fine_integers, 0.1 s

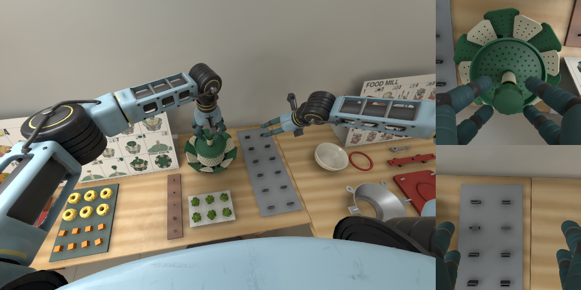R 495 -319 174, 42 2 -91, 4 -100 0, 112, tips 18 -66 131, 19 65 131, -19 65 132, -19 -65 131. L 492 -37 202, -1 -1 -100, -8 100 -1, 34, tips 18 25 131, 19 -25 131, -19 -25 131, -19 25 131. Base. Head -9 57. Camera 123 -13 697, 53 -8 -84, -15 -99 0
49478,-31948,17409,-30592,-629,-6809,11170,1842,-6603,13123,1857,6540,13129,-1857,6549,13159,-1857,-6547,13119,49175,-3728,20169,1275,-31278,105,3447,1832,2535,13085,1857,-2532,13101,-1857,-2524,13074,-1857,2546,13093,0,0,0,-1517,9984

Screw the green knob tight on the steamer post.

49460,-31950,17416,-30602,-633,-6812,11170,1845,-6559,13124,1857,6604,13169,-1857,6588,13144,-1857,-6593,13160,49199,-3734,20282,1288,-31278,102,3402,1834,2437,13083,1857,-2436,13098,-1857,-2420,13077,-1857,2443,13096,-9,18,1,-1503,9979
